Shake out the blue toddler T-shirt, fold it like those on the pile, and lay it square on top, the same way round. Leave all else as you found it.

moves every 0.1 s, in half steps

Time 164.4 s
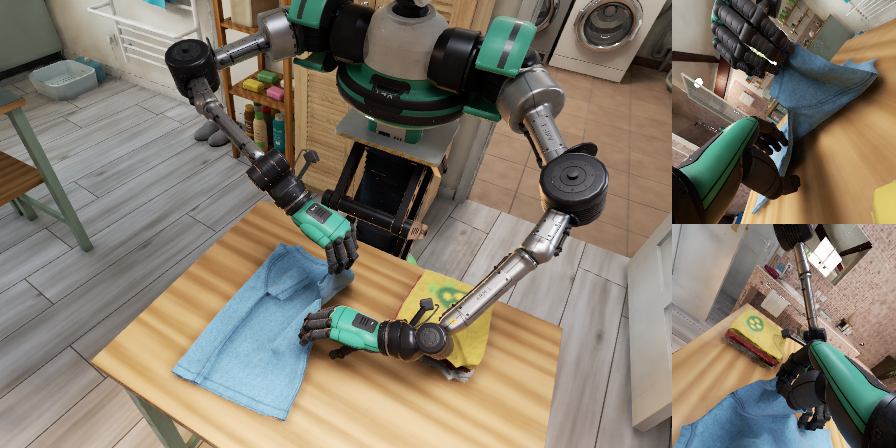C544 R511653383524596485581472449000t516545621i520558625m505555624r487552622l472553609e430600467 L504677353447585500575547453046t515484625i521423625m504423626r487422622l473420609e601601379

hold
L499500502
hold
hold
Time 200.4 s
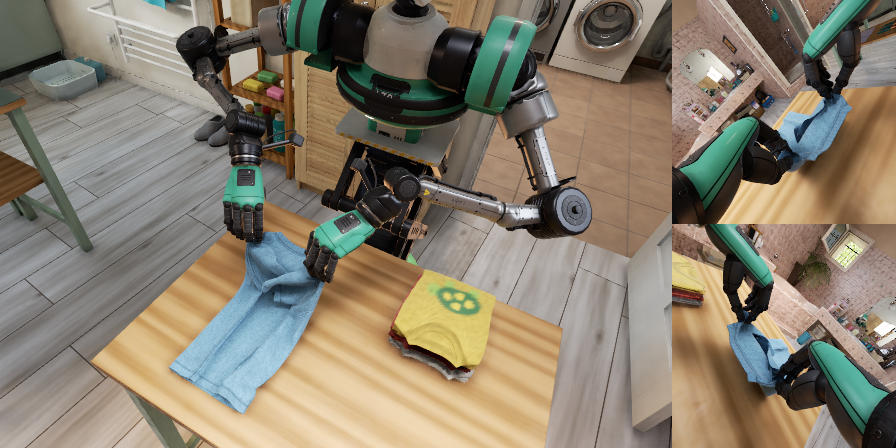C544 R467653397502597476507476403000t516543622i520558626m504555625r487551621l473553609e424609508 L500653378479597489584524550000t517455622i521441627m503444626r487450622l472448609e614631398

R470472437507524501500 L466472441504476493500
R468476436507522501500 L462476443502478494500
R468484436507520501500 L463482444502480494500e436490479
R467490440506520500500 L466490444502482494500e443486480
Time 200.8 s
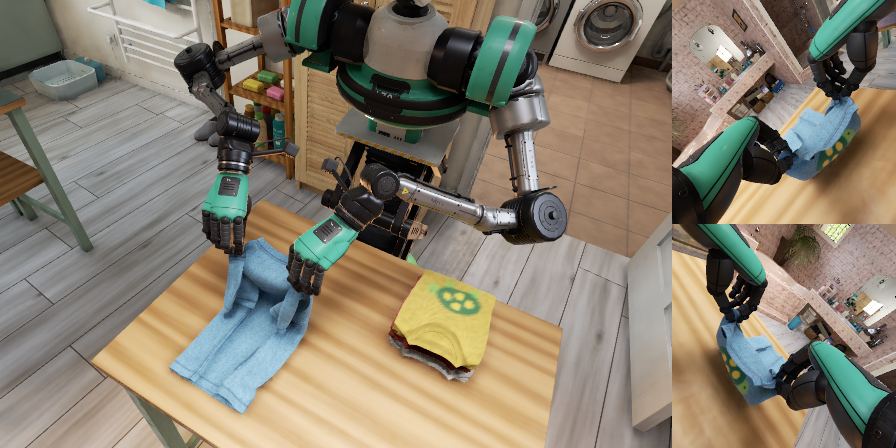C544 R461648384498598481491481402000t516543622i520558626m504555624r487550621l473552609e426613494 L493648366486598489576518563000t517455622i521441627m503444626r487450622l472448609e600631394

R468496443506518500500 L468498446504482495500
R466502444506516500500 L467504450504484495500
R465510446506514500500 L468510451504486495500
R465518446506514500500 L469516450504486495500
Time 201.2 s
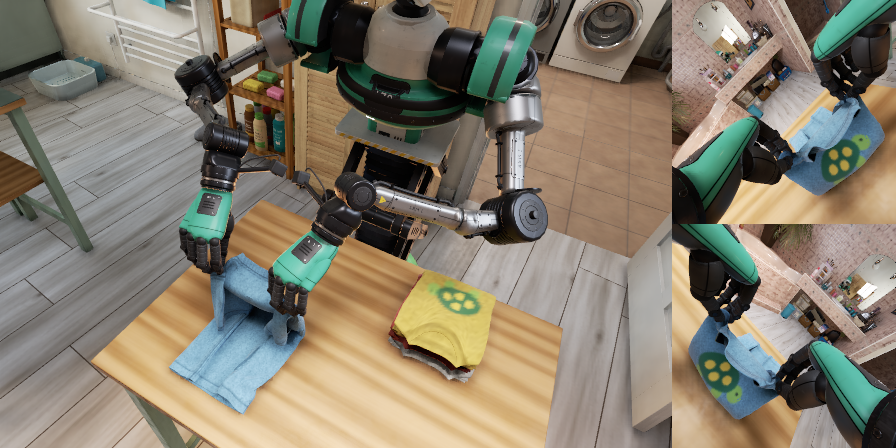C544 R454649373497599486480486403000t516543622i520558626m504555624r487550621l473552609e429615482 L487649355491599491569513572000t517455622i521441627m503444625r487450622l472448609e589628391

R466524444506512500500e519500448 L469524450504486495500
R468528446506512500500 L469530450504488495500
R468532446506510500500 L471538448504490495500
R474532454506508500500 L472536452503492497500
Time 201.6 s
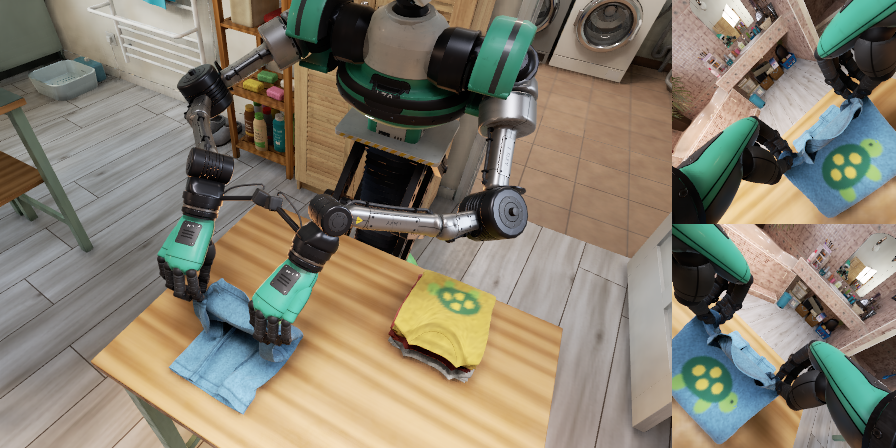C544 R447654362498600492472491405000t516543622i520558626m504555624r487550621l473552609e434616472 L481655344495600494563507578000t517455622i521441627m503444625r487450622l472448609e578626391

R485520471 L484522473501496498500
R495506490500502500500
L502498501
hold
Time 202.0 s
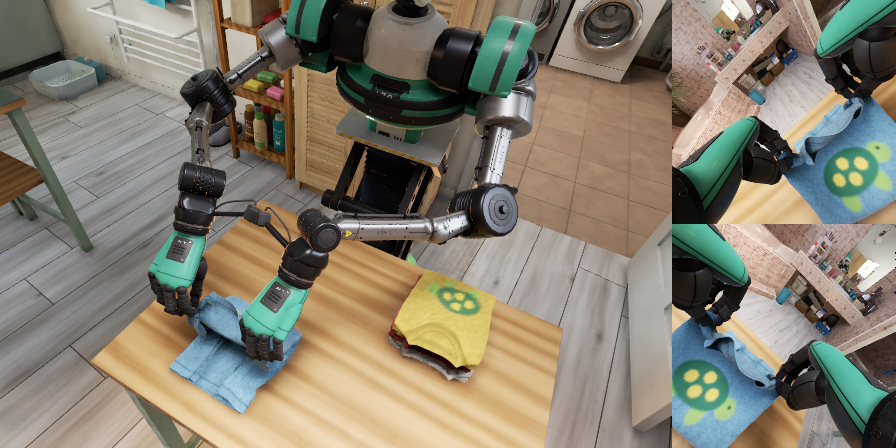C544 R445657358498600493469493405000t516543622i520558626m504555624r487550621l473552609e436616468 L478658341496600495561506579000t517455622i521441627m503444625r487450622l472448609e575625391

hold
hold
hold
R502500501
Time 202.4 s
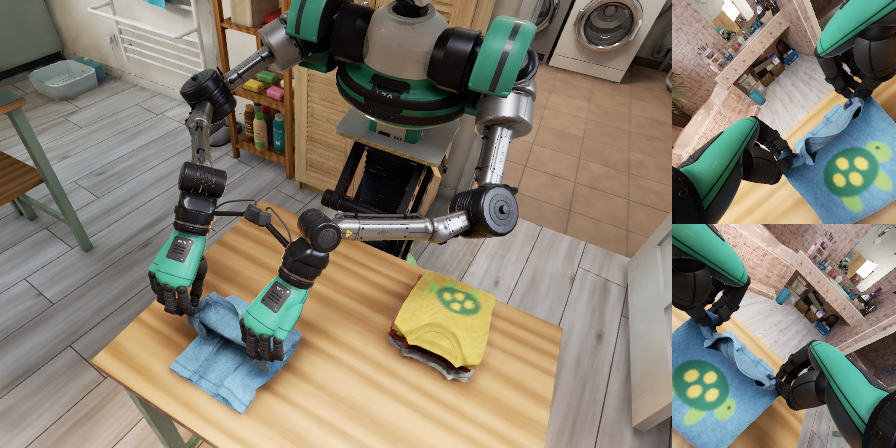C544 R445657358498600493469493405000t516543622i520558626m504555624r487550621l473552609e436616468 L478658341496600495561506579000t517455622i521441627m503444625r487450622l472448609e575625391

R500504500500498500500 L498502499500502500500
R495516493500492500500 L495516490500508500500
R491528486503486500500 L490528484501512498500
R489536485503484500500 L489532480501514498500
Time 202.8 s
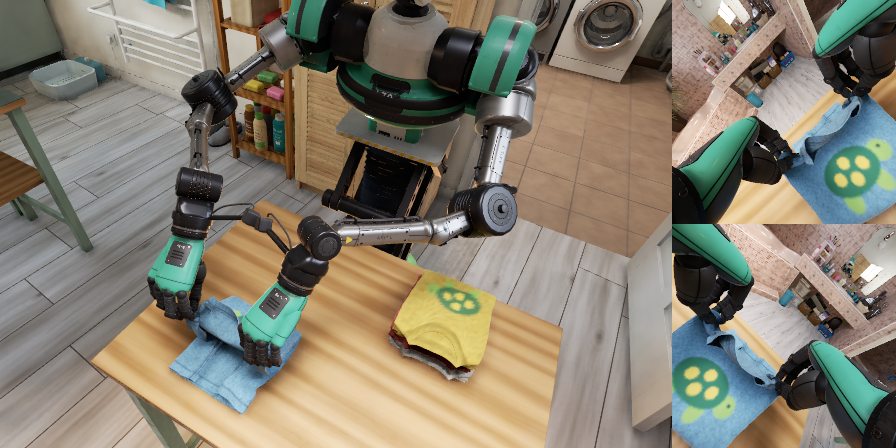C544 R444660357498600494474493404000t516543622i520558626m504555624r487550621l473552609e436616467 L478661339496600496565506576000t517455622i521441627m503444625r487450622l472448609e574625391

R490534484500486500500 L487528481503516500500
R490532484500486500500 L492528482502514501500
R489528485500488500500 L492526482500512500500
R492526485501490498500 L490526484500510500500
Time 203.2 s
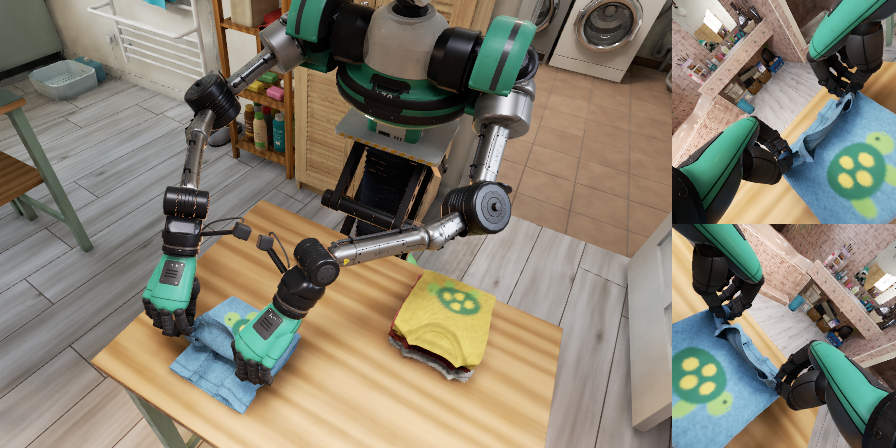C544 R442667353499600495484494401000t516543622i520558626m504555624r487550621l473552609e439617464 L475667335496600497572504569000t517455622i521441627m503444625r487450622l472448609e571624391

R493526486501490498500 L489524485500510500500
R491524486502490501500 L492524488501510498500
R489522488502492501500 L492522488501508498500
R491520489500494500500 L492520488500506500500
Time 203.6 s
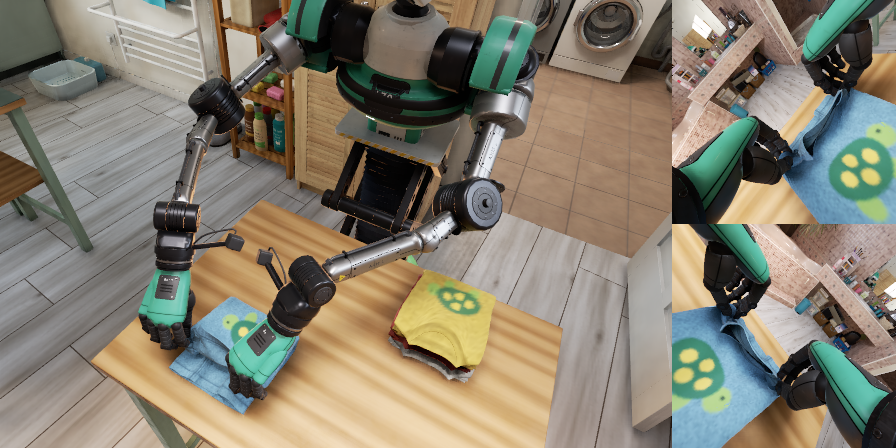C544 R440672351499600496491496400000t516543622i520558626m504555624r487550621l473552609e442618461 L473672332497600499577503564000t517455622i520441627m503444625r487450622l472448609e566622392

R492516491500494500500 L491516492500506500500
R494510495 L495510496
hold
hold
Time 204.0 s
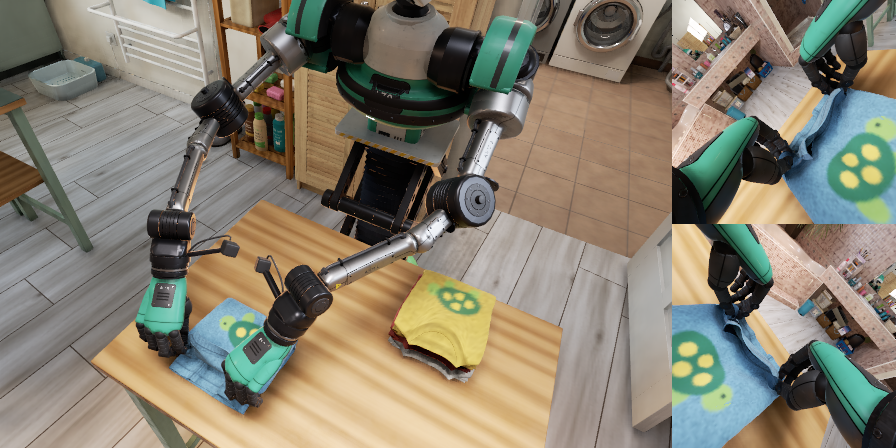C544 R439675349500600496494496400000t516543622i520558626m504555624r487550621l473552609e443618459 L472675331497600499579503562000t517455622i520441627m503444625r487450622l472448609e563621393

R502498501
hold
hold
hold
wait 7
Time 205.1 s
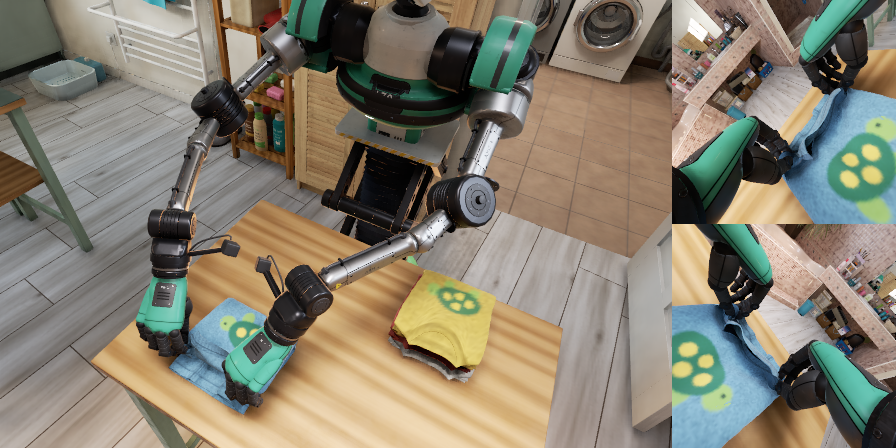C544 R439675349499600496493496400000t516543622i520558626m504555624r487550621l473552609e443618459 L472674331497600499578503562000t517455622i520441627m503444625r487450622l472448609e563621393

R500502503 L502502504
R502504507 L504504511
R503508508 L505508512
R505506507t502518492 L504508511
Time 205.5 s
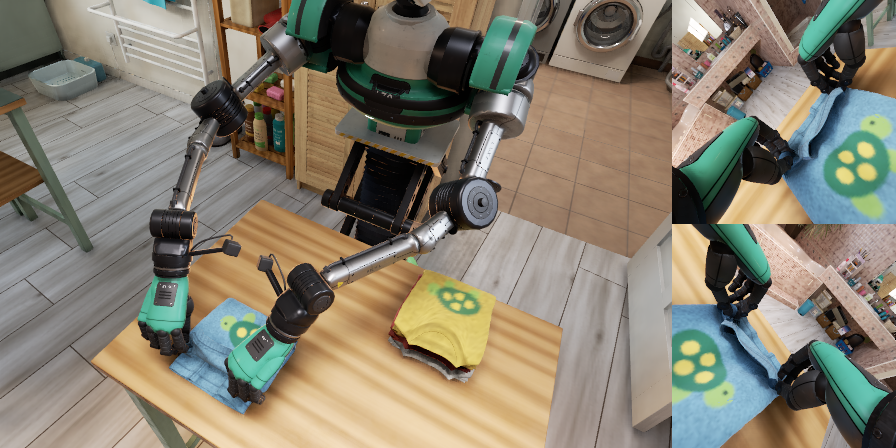C544 R440676350499600496493496400000t516543622i520558626m504555624r487550621l473552609e443618460 L473676333497600499578503562000t517455622i520441627m503444625r487450622l472448609e565623393

R505502497t501512495i500488496m500497499r500503500l500503500 L496504505t500488495i500514495m501505498r500498500l500498500
R503498487t500501500i500495498m500501500r500507500l499506500 L491500495t499499500i500507497m501501499r500495500l500495500
R503496481t499487502i500506499m500510501r501511500l500511500 L485496490t498513502i500497499m500493500r500486500l500487500
R502496483t499491502i500501499m500504501r500507500l500507500 L485494490t498509502i500501499m500498500r500494500l500494500
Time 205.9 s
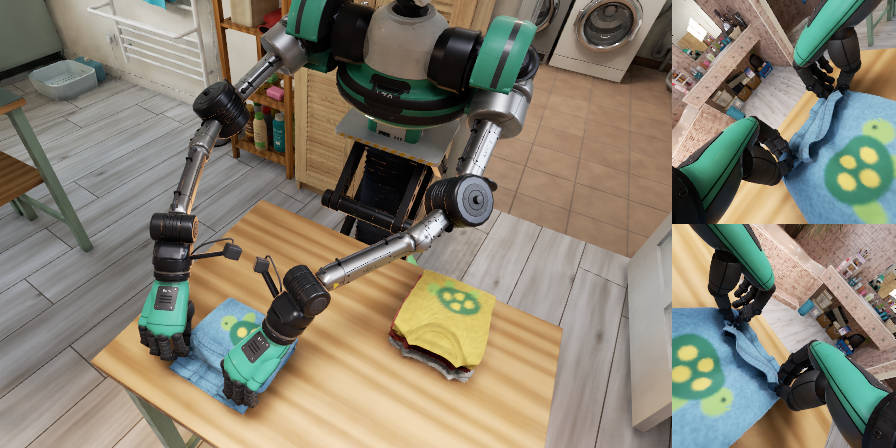C544 R440676348500600496494496400006t516538623i521559625m504559625r488558621l472560609e444618458 L471676332497600499578503562005t516461624i521441625m504441625r487441622l472440610e563621393

R503496484t499485502i500508500m500508501r500509500l501508500 L487496491t498514502i500494500m500493500r500492500l500492500
R502496486t500494501i500503500m500502500r500504500l500504500 L488496492t500505501i500498500m500499500r500499500l500498500
R501498487t500492500i500508500m500507500r500508500l500508500 L490498494t500508500i500493500m500493500r500493500l500493500
R501500487t500490500i500510500m500511500r500511500l500511500 L490498496t500510500i500489500m500490500r501489500l501490500
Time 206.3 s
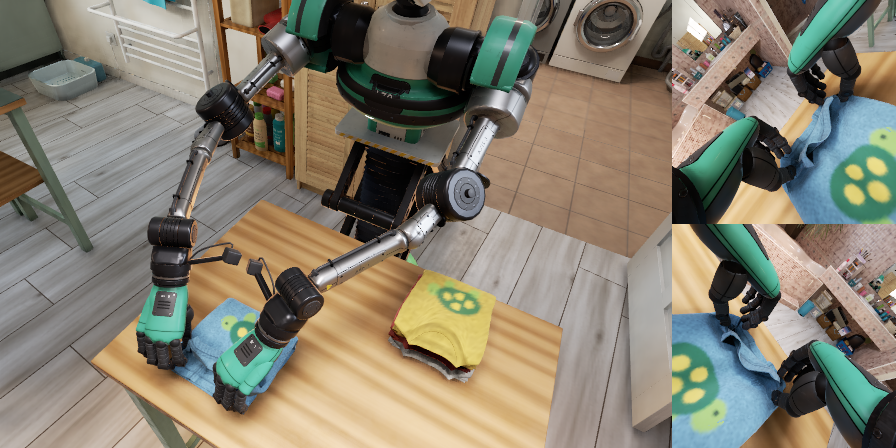C544 R440675345500600496494496400023t515528624i521566625m504565625r487566621l472568609e447617455 L469675330497600499578503562020t515471625i521436625m504436626r487436622l472434610e558619394

Rt500489500i500512500m500512500r500512500l500512500 L493498496t500513500i500486500m500486500r501486500l500486500
Rm500509500l500509500
hold
R500498500t500498500
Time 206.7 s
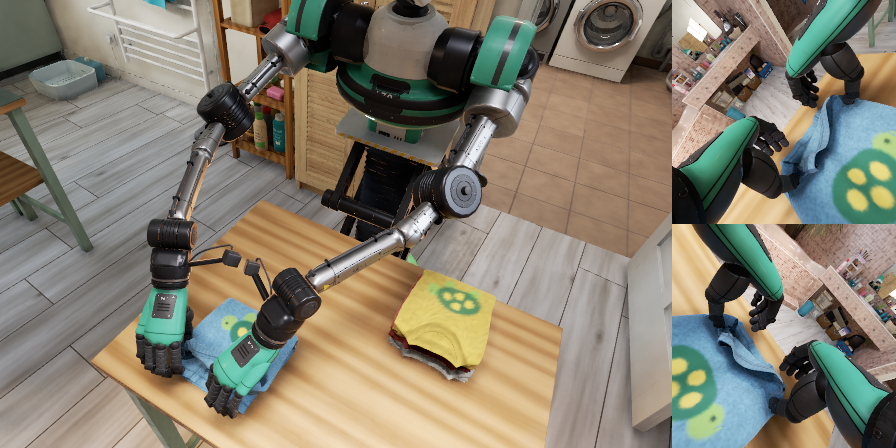C544 R441675344499600496493496400043t515518624i521576625m504576625r487576621l472579609e448617454 L468675330497600499578503562044t515482625i521424626m504423626r488423622l472421610e556617394

hold
hold
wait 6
R502500494492498501500 L503490505492500509500t500502500i500499500m500499500r500498500l500498500
R503498487482494500500 L506480511484500518500r500499500l500499500
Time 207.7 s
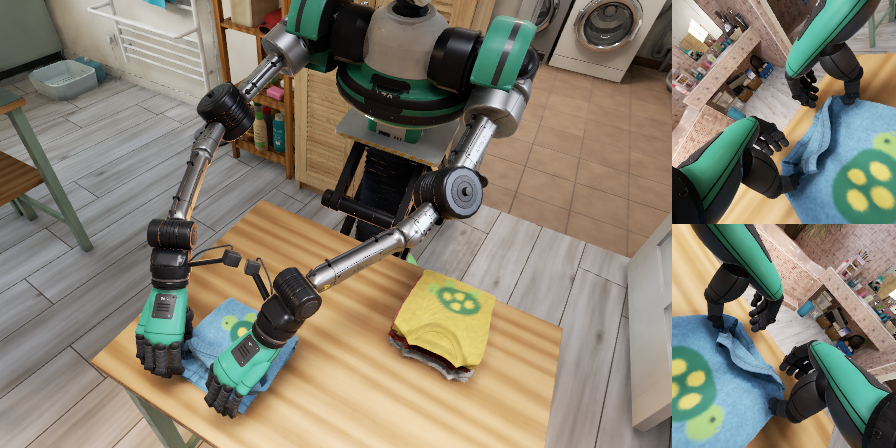C544 R441675344499600494494494400044t515518624i521576625m504576625r487576621l472579609e448617454 L468674330495600497578506562044t515483625i521423626m504423626r488423622l472421610e559619394

R502496486476492500500 L510480516483500522500t500503500i500498500m500498500r500498500l500498500e577546493
R499492486476494500500 L507482519483500522500t500501500
R496494486477494502500 L507488522486500519500t500502500i500498500m500498500r500498500l500498500
R496496486477494502500e496506510 L507490522487500518500
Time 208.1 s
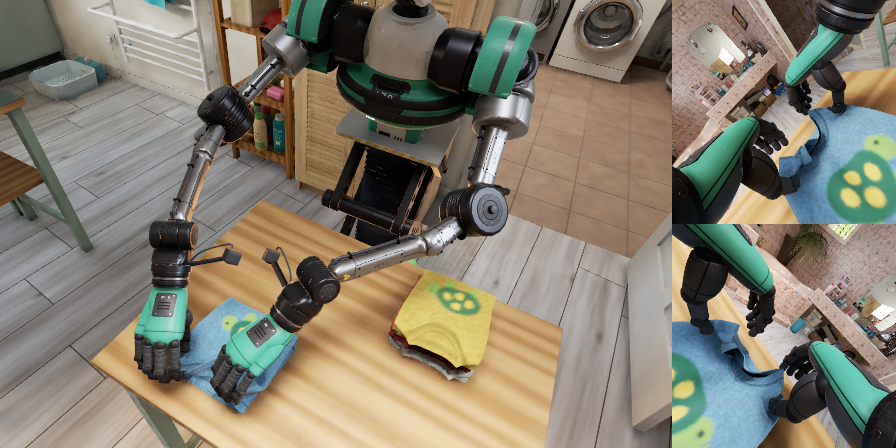C544 R441674340500598478499478402044t515518624i521576625m504576625r487576621l472579609e447620457 L469671333481597485576525560048t515485625i521422625m504421626r488421622l472419610e572628394

R492498488476496500500 L506494524488500516500
R492496488474496499500i500499500m500499500 L503498527490500515500
R493500486476496497500 L499504531490498512500
R493500486477496499500 L498508530491496511500
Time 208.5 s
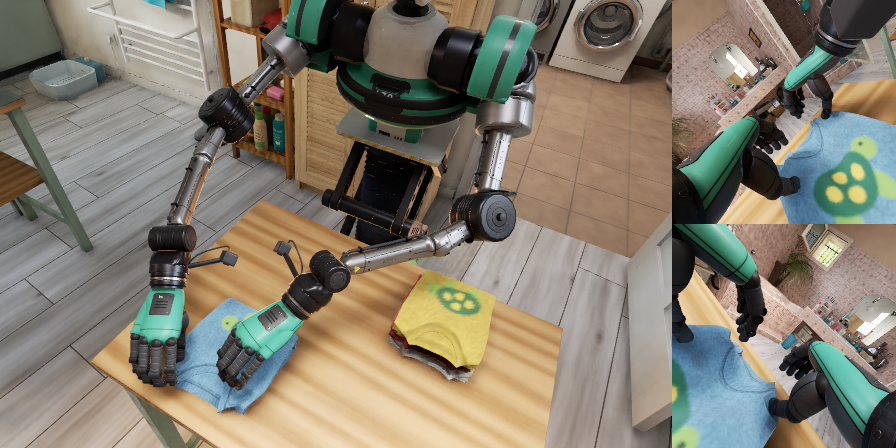C544 R439674336501592462502462408043t515517624i521576625m504576625r487576621l472579609e447622459 L469670338471593477572537558050t515486625i521421625m504420626r488420622l472418610e579634397

R492500485482498500500t500501500 L495510527492496509500
R491500489487498499500t500501500 L494510522495496506500t500499500m500501500
R490488494493496499500t500500499m500501500 L491508508496496505500
R486474498497494500500t500498500i500502500m500502500r500501500l500501500 L485504490497496503500t500498500i500501500r500502500l500501500
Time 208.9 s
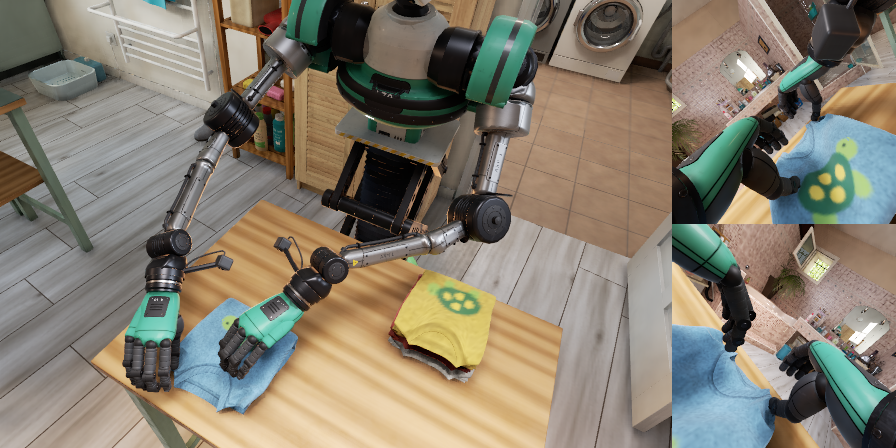C544 R438673334503588453504453412043t515518624i521575625m504576625r487576621l472579609e449624458 L468672342467590472569543558049t515485625i521421625m504421626r488420622l472418610e579639402

R479458503t500498500 L481502476499496502500t500499500r500501500
R475452507500496500500t500497501i500503501m500502500r500503500l500503500 L478500468499494502500r500502500
R477454517503498500500t500498500i500502500m500502500l500502500 L479502463499494502500i500501500m500501500l500501500
R481460528504498501500t500498500i500502500m500503500r500503500l500503500 L480500459499492502500t500498500i500502500m500502500
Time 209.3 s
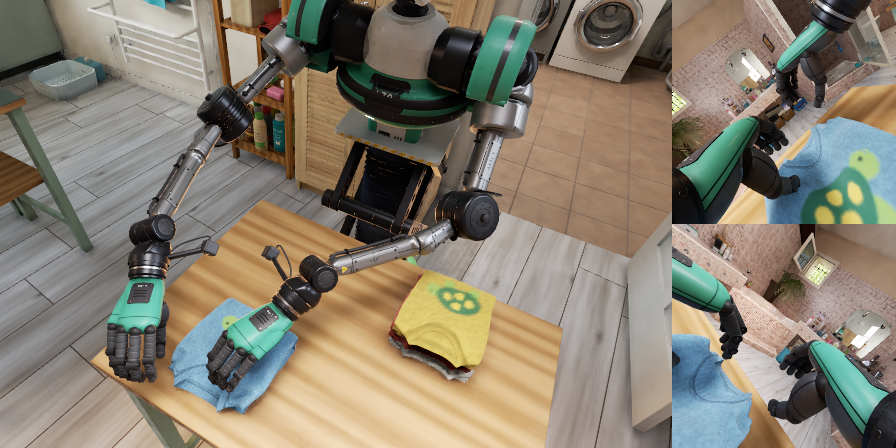C544 R433664335503588453506453412048t515515625i521578626m504578625r487579621l472581609e445621460 L463673336467589470566545560048t515485625i521422626m504421626r488422622l472419610e572637402

R489466541507500501500t500498500i500502500 L483498456497492503500t500495499i500503500r500505500l500506500
R496470547508500499500t500498500m500502500r500502500l500502500e454482550 L483496456497492503500t500497500m500502500r500502500l500501500
R504478551508502499500t500497500i500503500m500502500r500503500l500502500 L483498459496494502500t500495499i500503499m500502499r500506500l500505500
R508484552508502499500l500502500 L485502463497494503500t501490498i500506499m500504499r500501500l500501500
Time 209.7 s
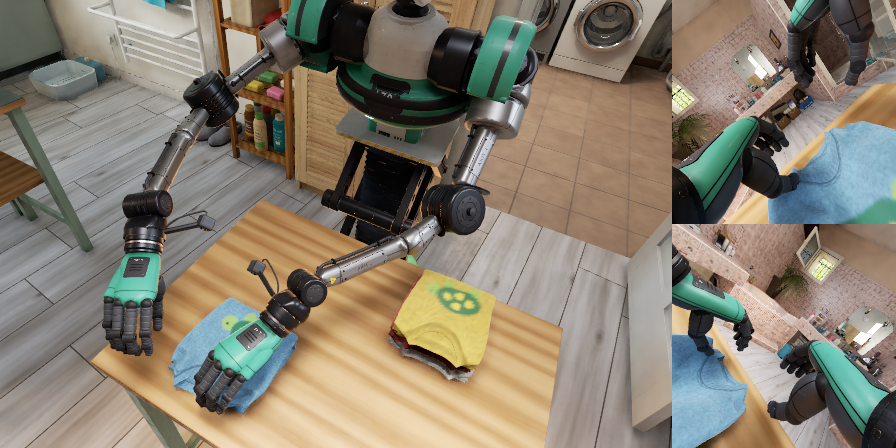C544 R431658344502591458506458410053t515513624i521581625m504581625r487581621l472583609e436618470 L460673327467589467562547563041t515481624i521425625m504424625r488425622l472422610e564632401

R513490556508504499500t500496500i500504500m500504500r500504500l500503500 L486504467496494505500t500498500i500501500m500501500
R512488553507504501500m500503500 L491504471t501493499i500504500m500502500
R508492536 L495500485496498502500t500505501i500499501
L500498494m500501500
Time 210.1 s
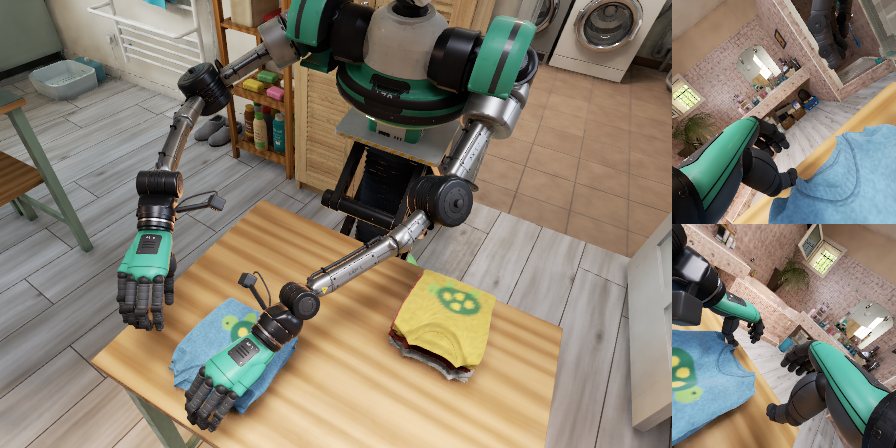C544 R433656354501592462504462408060t515510624i521584625m504584625r487585621l472586609e431617479 L458673321466587464559549564032t516474624i521429625m504426625r488426622l472424610e557627401

R502500501501500498500 L500500500
Li500499500
hold
R502498501 L500494500t500502500i500498500m500499500r500498500l500499500
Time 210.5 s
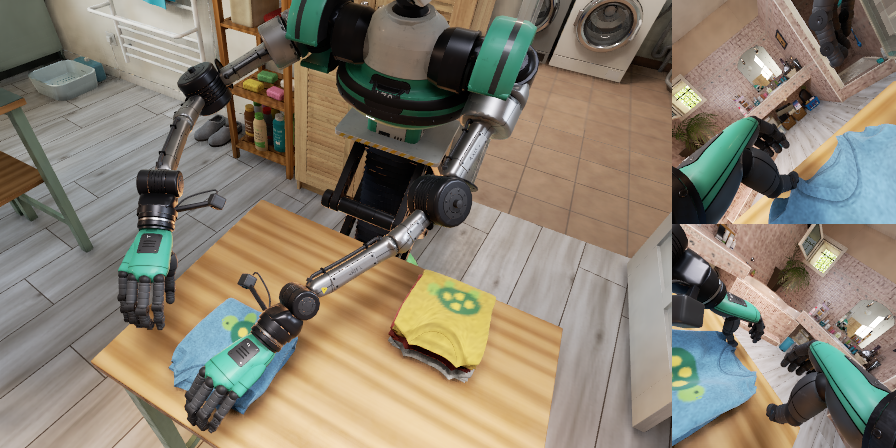C544 R433656355501593462504462407060t515509625i521584625m504584625r487585621l472586609e431617479 L458673321466587464559549564038t515480624i521427626m504427625r488426622l472424610e557628401

R512500510497502500500 L503474500
R523500520494504500500 L507452501500502500500t500503500i500497500m500497500r500497500l500497500
R533502526493504499500 L513448509500506500500
R536500526493504499500 L518456516500506500500t500502500r500498500e547508480
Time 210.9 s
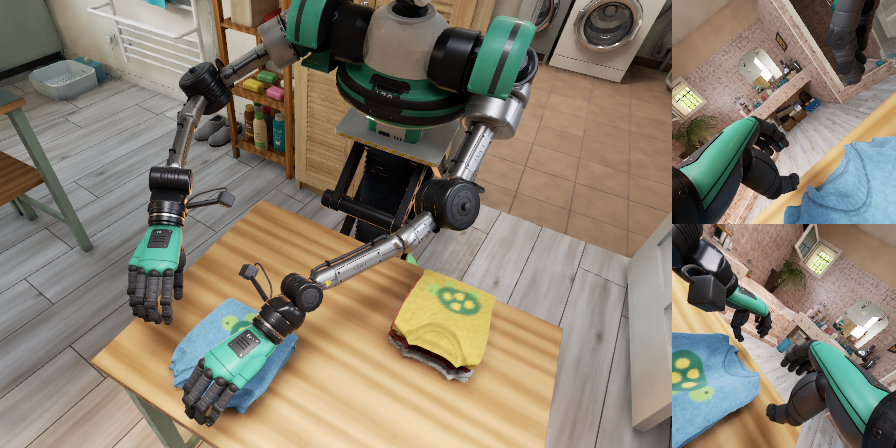C544 R437656358501591459502459409060t515509624i521584625m504584625r487585621l472586609e431619484 L459666321466587464560550563043t515482624i521424626m504424625r488424622l472422610e562629399

R539502526493506499500 L523466528500506500500t500502500i500498500m500498500r500498500l500498499
R543504527493506499500 L528472541t500502500i500498500m500498500r500498500
R543506530494504500500 L538480557500506500500t500503500i500497500m500497500r500497500l500497500
R542506531493504502500 L545482571499506502500
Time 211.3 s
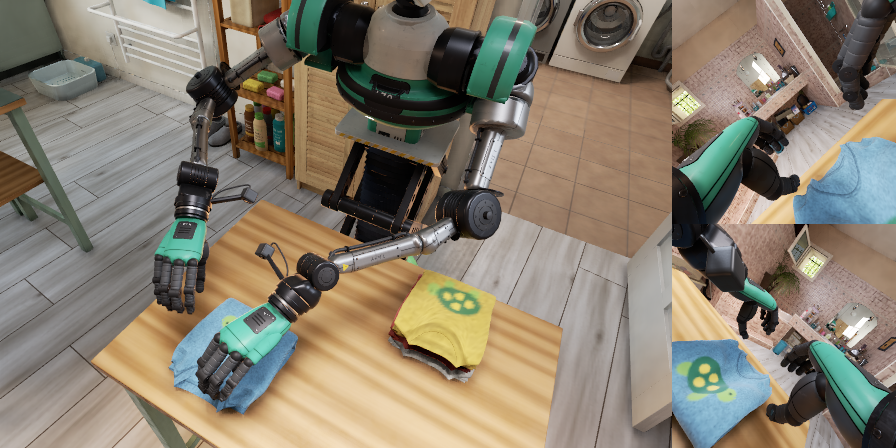C544 R446657363499589455498455411060t515509625i521584625m504584625r487585621l472586609e432625490 L465660329464587465562550560047t515484624i521422626m504422625r488421622l472419609e574634398

R542510531493504502500 L548486576500506503500t500504500i500497500m500497500r500497500l500497500
R540512530494504500500 L546492575500504503500t500502500
R536512526496504499500 L544500565500504500500t500503500i500497500m500497500r500497500l500497500
R533514523496504499500 L541506557500504500500
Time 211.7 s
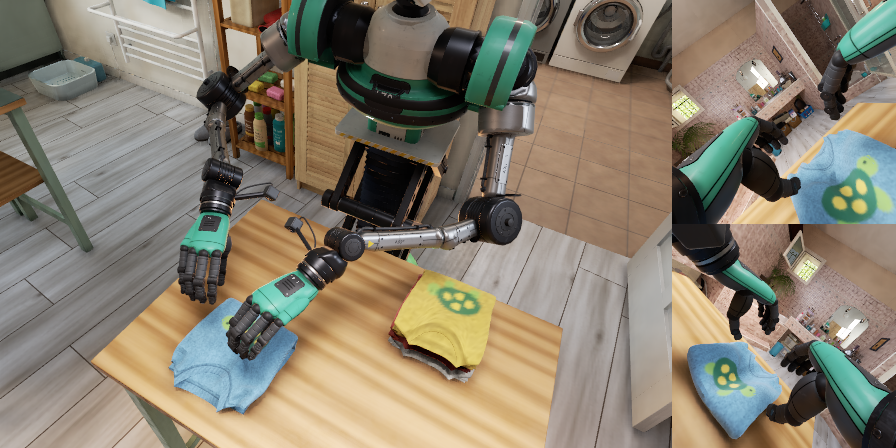C544 R453659369498587451496451413060t515509625i521584625m504584625r487585621l472586609e436631497 L474658345462586466564551558053t515487624i521419626m504419625r488418622l472416609e588641403

R533516523494504500500 L539506552500504500500t500502500i500498500m500498500e554512517
R532518525 L536508553500504500500t500502500i500498500m500498500r500498500l500499500
R532520525497502500500 L532516554499504502500
R529520525497502500500 L528526553499504502500t500502500l500499500
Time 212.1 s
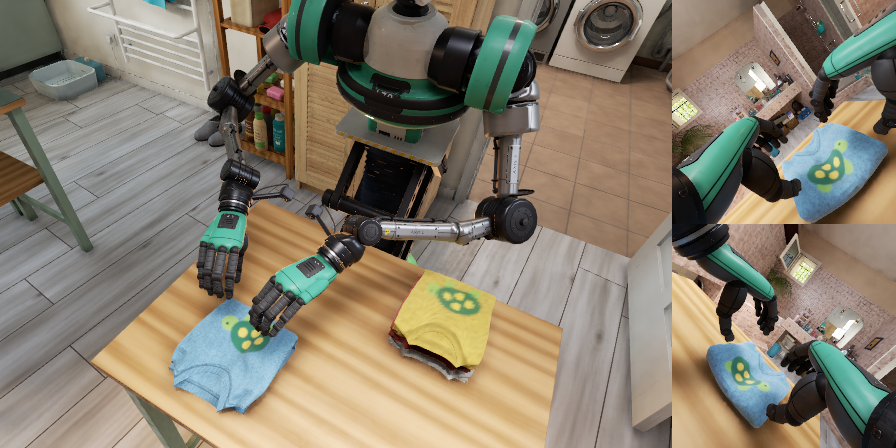C544 R460663374496586448494448415060t515509625i521584625m504584625r487585621l472586609e441636502 L481660356460585466565552556058t515490624i521416626m504416625r488416622l472414609e598644408

R529520525497502500500e519518524 L526530552500504500500
R523518522 L525530548500504500500
R514512515 L515522532
R506504505
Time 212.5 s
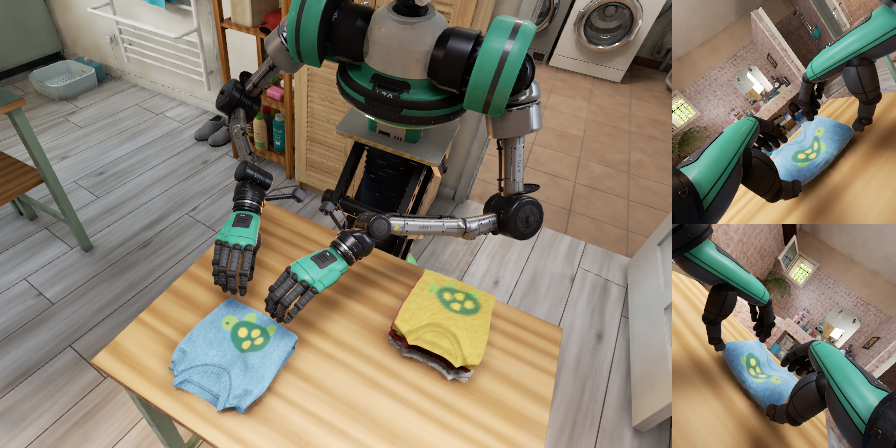C544 R464666379496585447493447415060t515509625i521584625m504584625r487585621l472586609e444639506 L486666365459585467566553554059t515491624i521416626m504416625r488415622l472413609e604647414

hold
R498502499500500500500
hold
R500502500t500501500r500499500l500499500 L503502500t500499500r500501500l501501500
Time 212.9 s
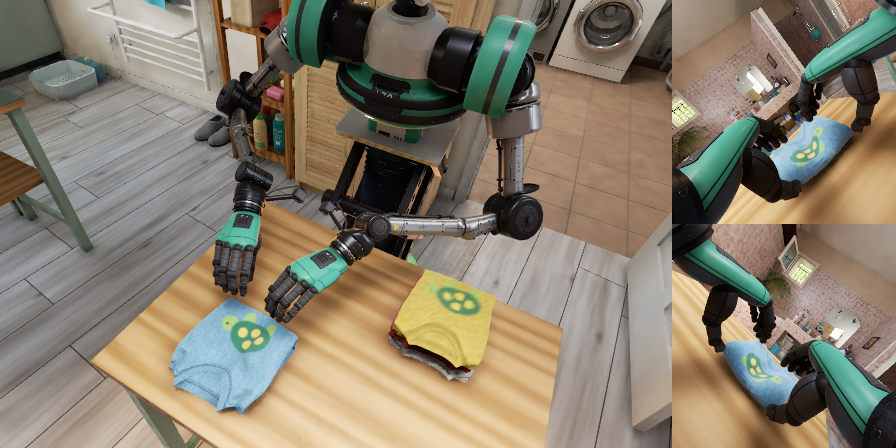C544 R464666378496585447493447415060t515509625i521584625m504584625r487585621l472586609e444639506 L486666365459585467566553554059t515491624i521416626m504416625r488415622l472413609e604647414

R500516500494500500500t501505500i500498500m500499500 L504516498497500503500i500501500m500501500
R498530499490500502500t500502500m500498500r500498500l500499500 L505532494495500506500t500498500i500502500m500502500r500502500l500502500
R497538497489500501500t500504500i500498500 L504538493493500508500t500495500m500501500l500501500
R493532496489500501500t500510499i500495499m500496499r500498500l500499500 L504534490494500510500t500498500m500502500r500502500l500501500
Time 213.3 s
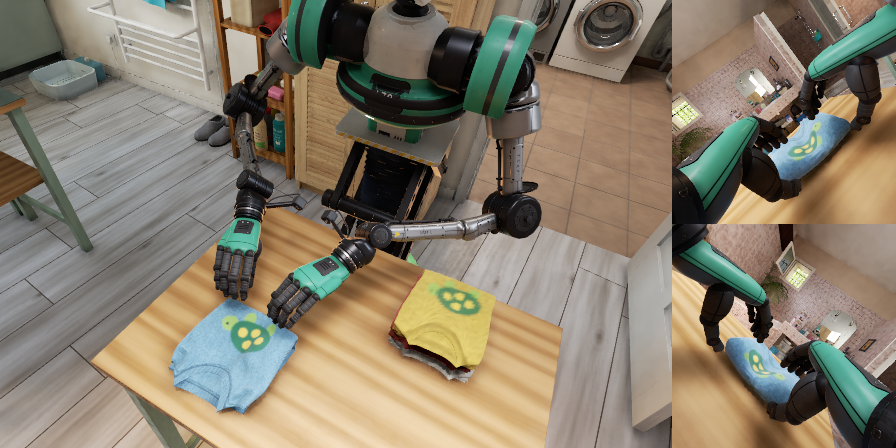C544 R464671378495582443493443418056t515512625i521583625m504583625r487584621l472585609e448643508 L486671364456583464564556552056t515489624i521418626m504417625r488417622l472415609e605649418

R492526493492500501500t500501500i500499500m500499500 L502526489493500508500t500495500i500502500l500501500
R494520492492502501500t500505500i500496500m500498500r500498500l500498500 L499520489495500506500t501491500i500505500m500503500
R494516492493500502500t500495500i500501500m500500501 L496514486495500506500t500498500i500501500m500501500l500501500
R494510492493500502500t500497500m500499500 L496512486496500505500t500502500r500501500l500501500
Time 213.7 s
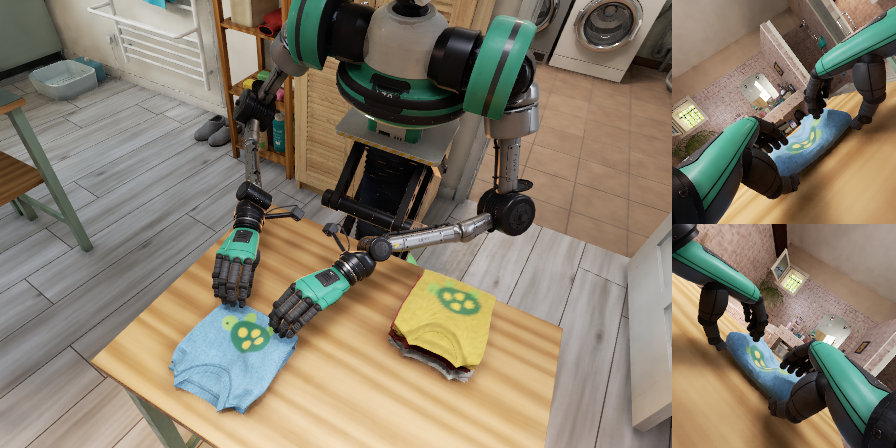C544 R463676376495578438494438422048t515517624i521579625m504581625r487582621l472583609e454647508 L486675361452579461561561550046t516482624i521421626m504420625r488418622l473416609e604651422

R494506489494500500500i500501500 L495508488496500505500i500499500
R495504488r500499500 L495506488m500501500
R492500485 L492504488
R492498485t500501500l500499500 L491500486r500501500l500501500
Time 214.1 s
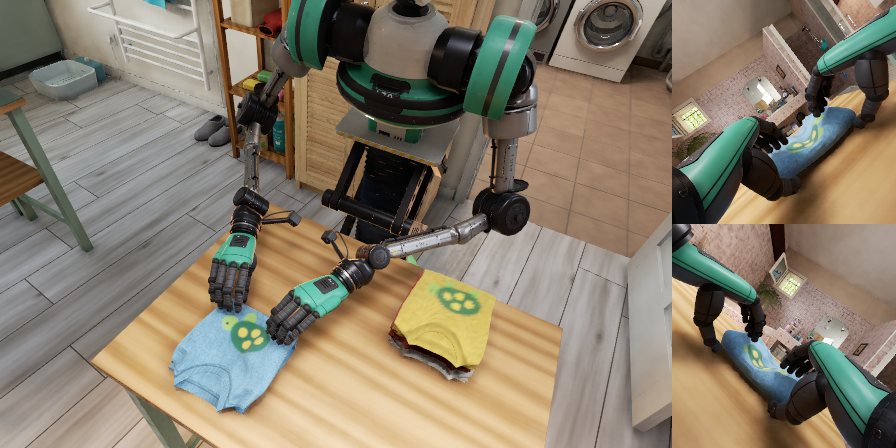C544 R461677374495577436494436424052t515514624i521580625m504580625r487581621l472583609e455648507 L485677359451577460560564549051t515486624i521420626m504420625r488419622l473417609e602652422

R493500486t501500500i500499500 L492500488
R496500486t500501500r500499500 L493500486i500501500
R496500486m500499500 L492500488
R495500488 L493500486
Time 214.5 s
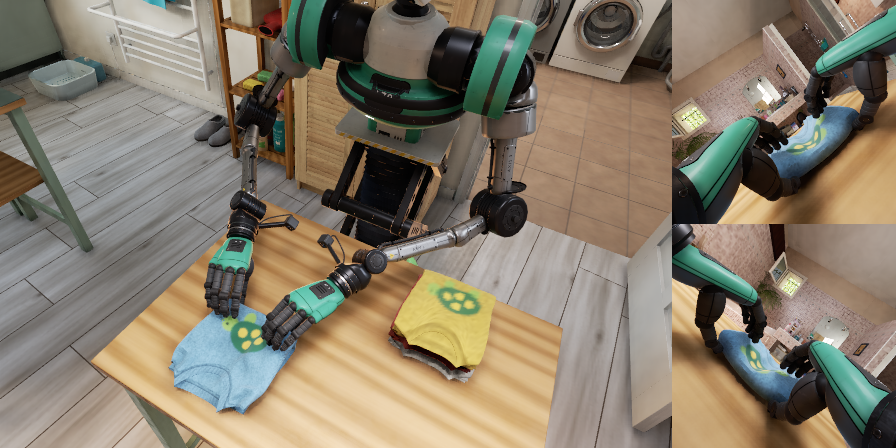C544 R460677371495577436494436424051t515514624i521580625m504580625r488580621l472582609e455647504 L483677356451577460560563549051t515486624i521421626m504420625r488420622l473418609e599651421

R495500493
hold
hold
L500500500
R500500500t500503500i500497500m500497500r500497500l500498500 Lt500497500i500503500m500503500r500503500l500502500
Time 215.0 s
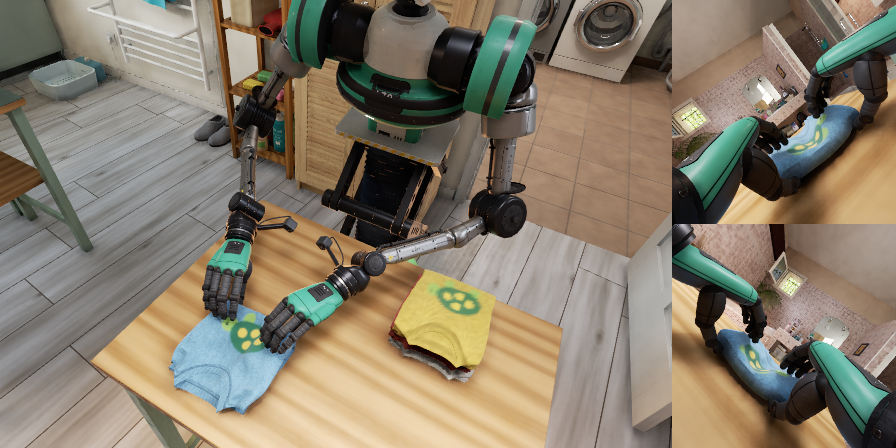C544 R459677370495577436494436424050t515514624i521580625m504579625r488580621l472582609e454647503 L483677355451577460560563549050t515486624i521421626m504420625r488420622l473418609e599651420

R500504503t500505500i500495500m500495500r500495500l500496500 L502504501t500495500i500505500m500505500r500505500l500504500
R500508503i500493500m500495500l500494500 L504506501t500493500i500506500m500507500r500505500l500507500
R499506504t500504500m500495500r500495500 L506508502t500496500i500506500r500505500l500504500
R499504504t500506500i500494500m500495500r500493500l500494500 L506508500t500494500i500506500m500506500r500506500l500506500
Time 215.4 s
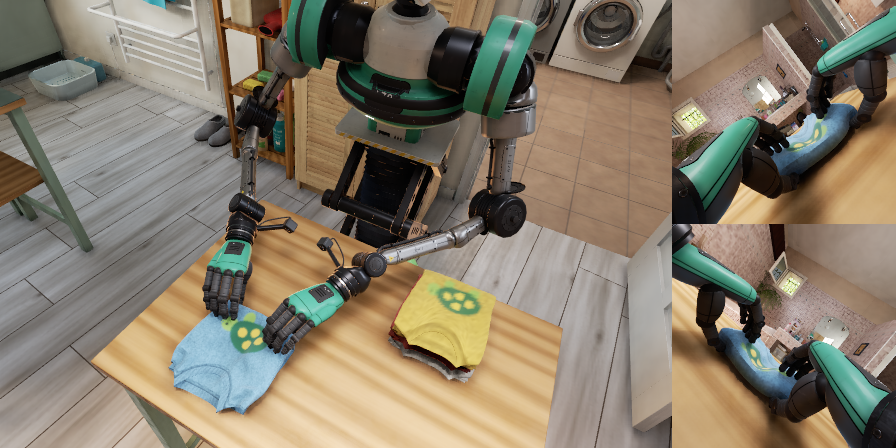C544 R459678370495577436494436424039t515520624i521573625m504574625r488575621l472576609e455648503 L483678355451577460560564549038t515480624i521427626m504427625r488425622l473424609e599651421

R498506506t500509500i500495500m500495500r500495500 L504508501t500491500i500506500m500505500r500506500
R499506504t500506500i500493500m500493500r500494500l501493500 L504508501t499495500i500506500m500507500r500507500l500507500
R497506503t500509500r500495500 L503506503t499492500i500506500r500506500
R499506502t500505500i500493500m500493500r500493500l500493500 L503506503i500506500m500507500r500506500l500507500
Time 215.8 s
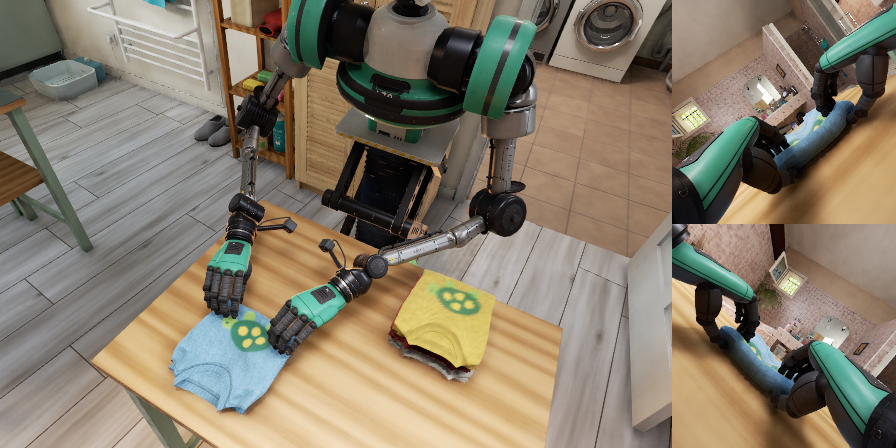C544 R459679371495577436494436423024t515527624i521566625m504567625r488568621l473569610e455648504 L484679355451577460560563549023t515472624i521434626m504434625r488433622l473431609e599652422

R500506503m500495500 L503506500t500497500i500507499r500506500
R500504503t500504500i500495500m500495500r500495500l500495500 L503504500t500497500m500505500r500506500l500505500
Rt499504500i500496500m500495500r500495500l500495500 Lt500497500i500504500m500504500l500505500
R499502502t499500500i500499500m500499500r500494500l500494500
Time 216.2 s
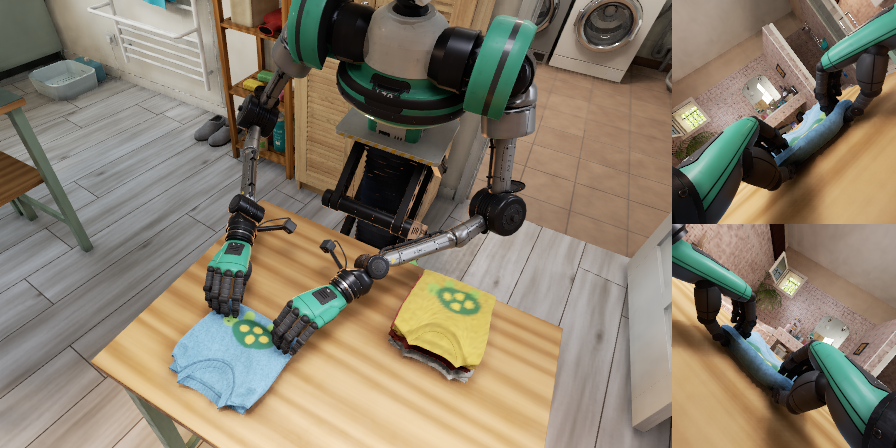C544 R459680372495577436494436424013t516533625i521561626m504561626r488561622l472563610e456648504 L485680356451577460560563549012t515466624i521440625m504439625r488439622l472437609e600652422

Rt500510497i500493498m500496499r500493500l500493500 Lt500493498i500505499m500503499r500506499l500507500
Rt502519493i500488496m500493497r500494500l500494500 Lt501483494i499511496m500506498r500507499l500506500
R498500499t502525490i499485495m501492497 Lt502475490i499515494m500508497l500505500
L500498497t502478491
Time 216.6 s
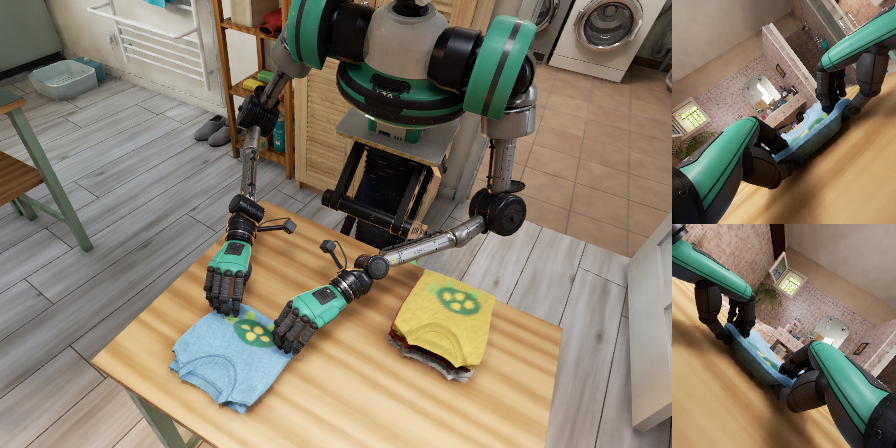C544 R459680372495577436494436424005t516538623i521558625m504559625r487555622l472556610e456648504 L485680356451577460560563549004t515462623i521442625m504442625r488445622l472444610e600652422

R498500499i499487495
Rm500493497r500498499 Li499514495r500502500l500501500
Rt502521491i500486495l500499500 Lt502479491m501507497l500502500
Lr500503500
Rr500498500 Li499515494
Rm500492497
Rr500497500 Lm500507497
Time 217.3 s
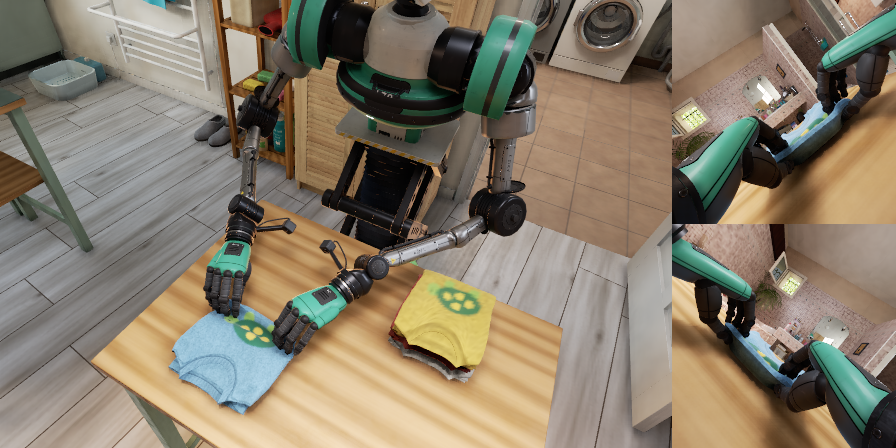C544 R459680371495577436494436424004t516539623i521558625m504558625r487554622l472554610e456648504 L485680355451577460560564549004t515461623i521442625m504443625r488447622l472447610e600652422

R498496499t502522491 L500496497t502478491
R498488499i499485495l501499500 L498486496e505494488
R498476496 L500474494e507492480
R499468492i499485494m501492497 L498468493r500502499l500501500e508490478
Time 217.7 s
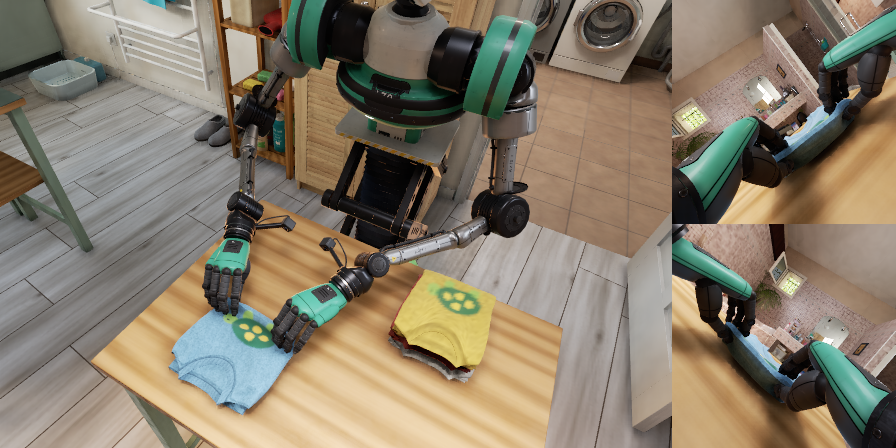C544 R458677371495577436494436424004t516539623i521557626m503558625r487553622l473554610e454647504 L485677354451577460560563549003t515461623i521442625m504443625r488447622l472447610e600651420

R499464489t502523490i499485494r501498499l500499500 L497462492500498500500i499516494m501508497e504488477
R495460488m501492497 L494456489e501486474
R492456485500498500500i499485494 L493454486e499484470
R490452478 L493452481500498500500i500516494r500502500e498482469
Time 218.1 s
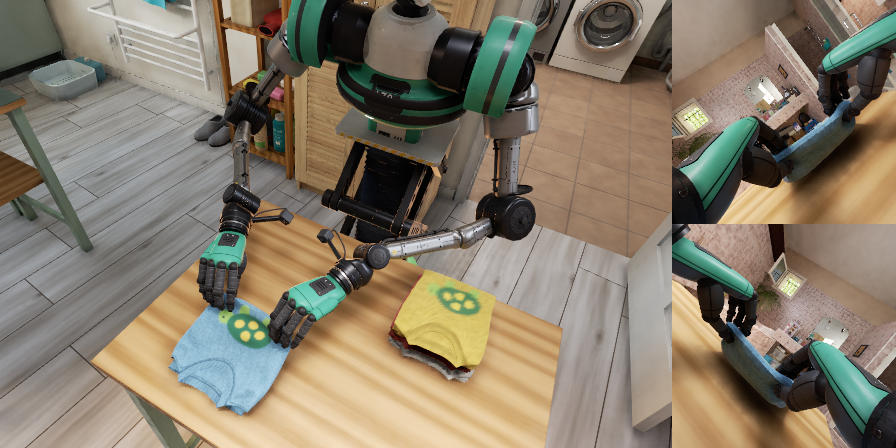C544 R457669368495577436494436424004t516538624i522557626m504557626r488552622l473553610e449644501 L483668352451577459559564549003t515461623i520442626m504443625r487448622l472447609e601648415

R487444473500498500500r500498500 L493446475t503477490
R486438470500496500500l500499500 L491438468
R485432468 L490434465500498500500
R485430466r500498499e462456462 L490434465500496500500
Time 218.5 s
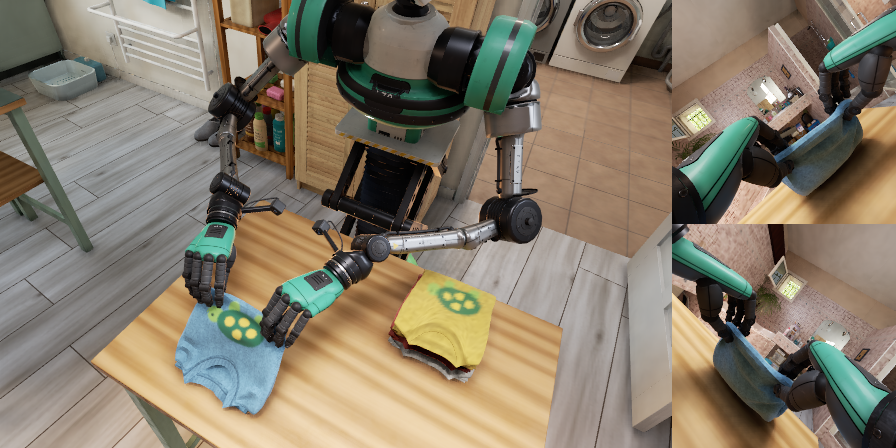C544 R455656361496577436495436423004t516538624i522557626m504557626r487552623l472552610e442637495 L481656345452577459559564550003t516461623i521442626m504444625r487448622l472447609e599643407

R486432464500498500500t502524490 L492436467
R489436464498496499500 L493436468500498500500l500501500
R490440465500496500500 L496438468500496500500
R493442465500496500500m500491496 L498442469
